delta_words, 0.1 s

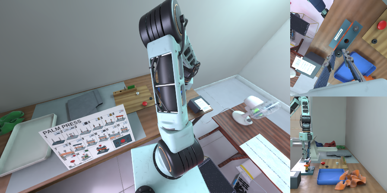R 251 583 467, 0 100 0, -96 0 29, 28. Base. Camera 736, 0 78 63, 100 0 0

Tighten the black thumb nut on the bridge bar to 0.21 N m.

R right 0 open 15
